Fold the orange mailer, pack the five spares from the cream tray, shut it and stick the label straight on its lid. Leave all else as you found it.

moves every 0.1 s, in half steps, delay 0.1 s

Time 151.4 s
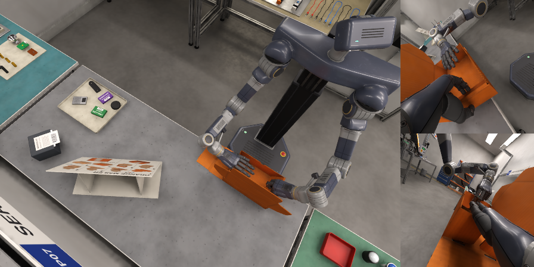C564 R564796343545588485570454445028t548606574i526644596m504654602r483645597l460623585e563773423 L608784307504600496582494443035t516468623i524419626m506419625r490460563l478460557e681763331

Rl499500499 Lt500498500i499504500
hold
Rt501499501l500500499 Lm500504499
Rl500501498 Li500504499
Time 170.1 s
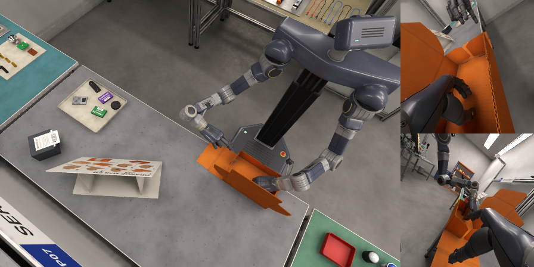C564 R540772364542588477569453445096t520491624i524606624m506607625r490540568l477539564e549766435 L589794316497600499599502484029t515475624i524431625m506431625r490460566l478460559e678771344

R507506507490514502500t496513501i500489501m500489500e525520529 Lt501503501
R518514516477534501500t498512501i500488501m500488500r500500499e571546553
R523516522470544500500t500510500i500487500m500488500
R525516520469544501500i500489500m500488500 Lt500503501
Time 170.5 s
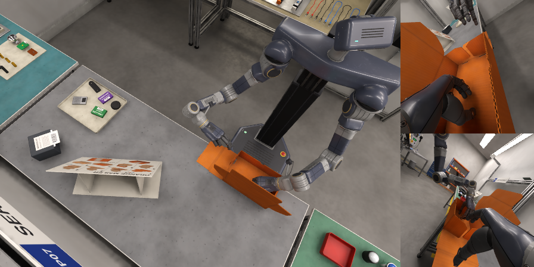C564 R542774366536585461560447440081t515500625i524594626m506596625r490540566l479539560e563774442 L589794316498600499599502484030t515475624i524431625m506431625r490460566l478460559e678772344

R525518518469544501500i500489500m500488500
R523518516469544501500t500502498i500495500m500495500 Lt501504501
R525518518470544500500t500508499i500496500m500495500
R525520518472542501500t500506500i500497500
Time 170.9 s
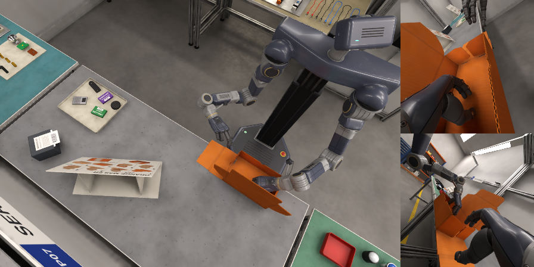C564 R546778369517572432539432438065t515505624i524583625m506585625r490540566l479539560e596781440 L589794316497600499599502484029t515475624i524431625m506431625r490460566l478460559e678771344

R527528515475538501500t500501500i500499500m500498500
R527540509477534501500t500503500i500498500m500498500
R528568502486522501500t500514499i500494499m500494499r500501498l500500498
R527594495t500502500i500499500m500499500r500501500l501500500 Lt501505501
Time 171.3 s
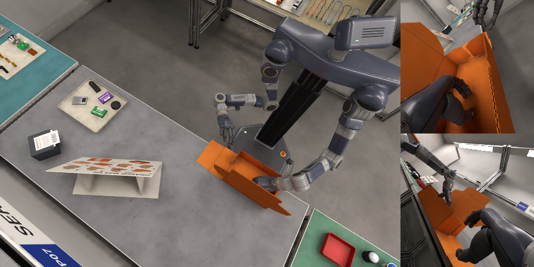C564 R551785371495557418522421443057t515510624i524581625m506582625r490540566l479539559e620776431 L589794316497600499599503484029t515475624i524431625m506431625r490460566l478460559e678771344

R522576477t500499500i500502500r500500501l500500501
R517538458500498500500l500500501
R515512443
R513500433 Lt501505501
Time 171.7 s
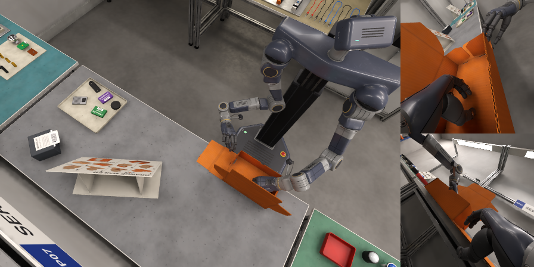C564 R555798365494556417522420444054t515512624i524581625m506581625r490540566l479539560e622775431 L589794316497600499599503484030t515475624i524431625m506431625r490460566l478460559e678771344

R511486450
R505472480 L503522503
R503464494
R503466497
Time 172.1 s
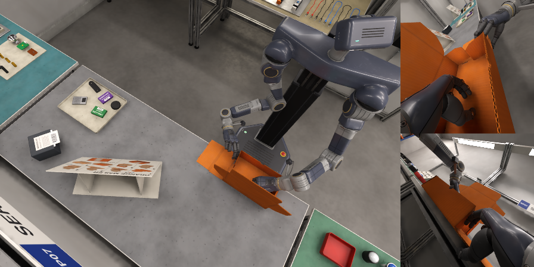C564 R557795356494557418522420444055t515512624i523581625m506581625r490540566l479539560e622775432 L589794315497600499599503484030t515475624i524431625m506431625r490460566l478460559e678771344

R501468499
R499468501t499502500 Lt500506502
R493466504503498500500i501501500
R486464506508494497500t498504500
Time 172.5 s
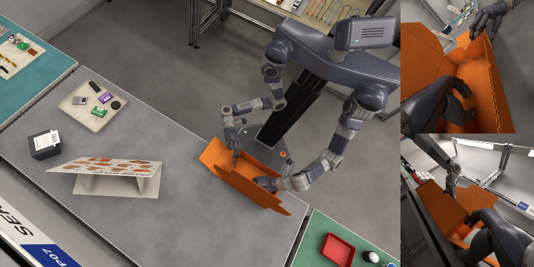C564 R557787356494557418522420444058t516509624i523581625m506581625r490540566l479539560e622775433 L589794315497600499599503484030t515475624i524431625m506431625r490460566l478460559e678771344

R479456508515488495500t498505500i500501500
R475450509521482495500t498506500
R471446511525474493500
R469444512529466492500t499505500
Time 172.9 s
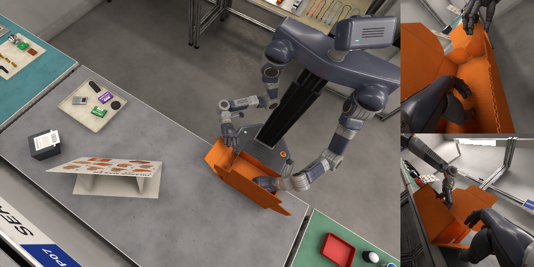C564 R553778359505567426526427437057t514510624i524582625m506581625r490540566l479539560e604780438 L589794316497600499599503484030t515475625i524431625m506431625r490460566l478460559e678771344

R482438505534460496500t500505500e320496540
R501434493538458500500e314472532 Lt500507501
R529446478537464504500t501504500
R555460458531472507500
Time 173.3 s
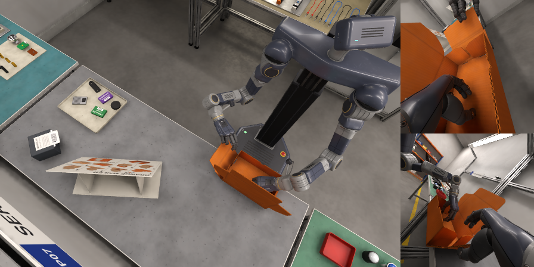C564 R551765360525584451545445430054t513513624i524582625m506581625r490540566l479539560e567776444 L589794316497600499599502484031t515476625i524431625m506431625r490460566l478460559e678771343

R572476449522480509500t502502500 Lt500505500
R575488449515484511500
R516486482501490501500t502501500
R441478525488500489500t502500500
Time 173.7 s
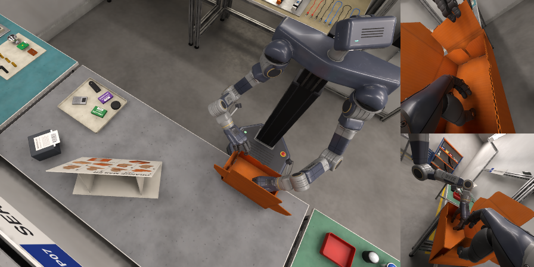C564 R565761351526592469560460430053t514514624i524582625m506581625r490540566l479539560e555771438 L589794315497600499599502484030t515476624i524431625m506431625r490460566l478460559e678772344

R397486552483508486500t501500500
R390506559484508488500e500498533
R394526555488506492500t500499500e493494529 Lt500506502
R396538548493506496500e484488520
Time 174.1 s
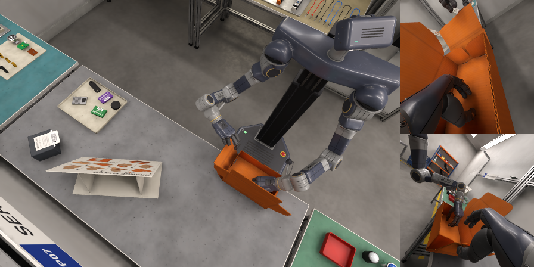C564 R544759361532585458552447433053t516514624i524582625m506581625r490540566l479539560e555770444 L589794316497600499599503484031t515476624i524431625m506431625r490460566l478460559e678772344

R397544543496506496500t499498500
R401546542496504496500
R436530528
R478510509
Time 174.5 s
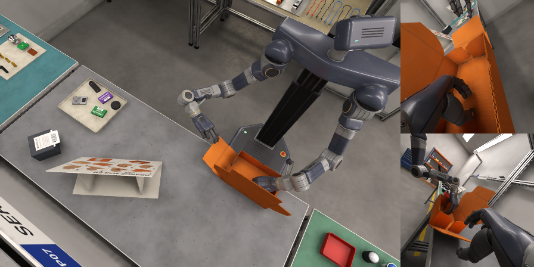C564 R522769371534581453548442434055t515512624i524582625m506581625r490540566l479539560e550766446 L589794316497600499599503484030t515476624i524431625m506431625r490460566l478460559e678772344

R500500500
R504498498501502501500
Lt500505502
R500502500 Lt500505502
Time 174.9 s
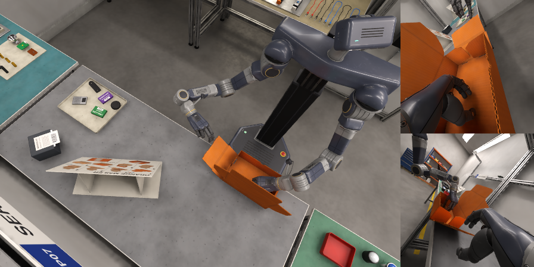C564 R521769371533582453548442434055t515512624i524582625m506581625r490540566l479539560e550766446 L589794316497600499599503484030t515476624i524431625m506431625r490460566l478460559e678772344

R489528506501500501500
R475558512503500503500
R467574518504500501500 Lt500505501
R467576518504500501500
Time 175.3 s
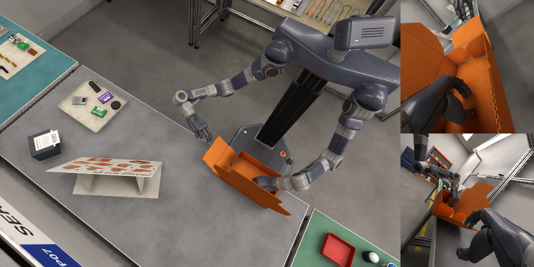C564 R518776373533582454548443433055t515512624i524582625m506581625r490540566l479539560e550766446 L589794316497600499599503484030t515475625i524431625m506431625r490460566l478460559e678771343

R493558502504498504500 Lt500505500
R529534478503496506500e514510499
R558500458490492493500e522518494
R572470449475488480500e526520481
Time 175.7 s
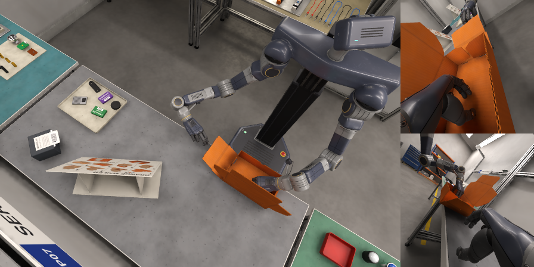C564 R518788372533583456550445433055t515512624i524582625m506581625r490540566l479539560e552768445 L589794316498600499599502484031t515476624i524431625m506431625r490460566l478460559e678772344

R577450441471484476500e522516474
R581438436474480478500
R588446432478480480500
R592462430482482481500
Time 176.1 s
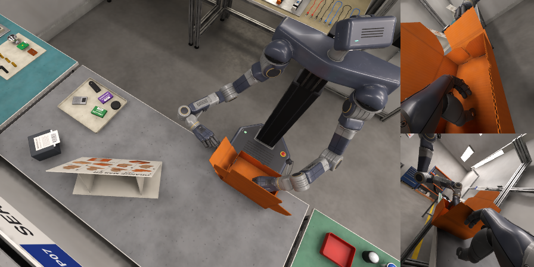C564 R536777358552566446547425453055t515512624i524582625m506581625r490540566l479539560e555771438 L589794316497600499599502484030t515476624i524431625m506431625r490460566l478460559e678772344

R583490438490480488500m501501500
R563516447496480496500
R551522457504486504500m500501500 Lt500504501
R543510466510494512500e497498492
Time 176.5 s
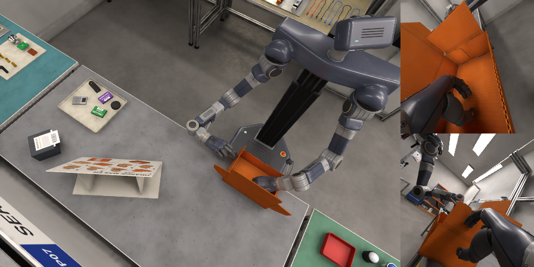C564 R553775346564559451547419465055t515512624i524582625m507582625r490540566l479539560e556771431 L589794316497600499599502484030t515476624i524431625m506431625r490460566l478460559e678772344

R534504475518500525500e492496503
R525506482527502539500m500501501
R519508485533500544500
R518510487536500547500m500501501 Lt501503501
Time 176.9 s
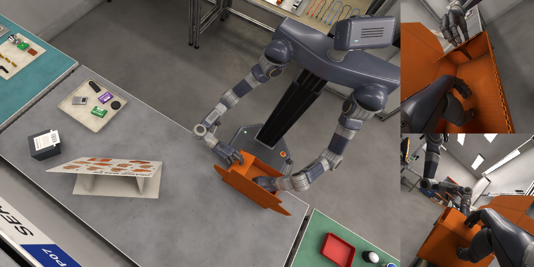C564 R558777341550578463563438454055t515512624i524582625m506581625r490540566l479539560e553769431 L589794316497600499599502484030t515476624i524431625m506431625r490460566l478460559e678772344

R517514488534500548500 Lt501503502
R512514490534500548500
R508514494527500539500
R504516498519498526500
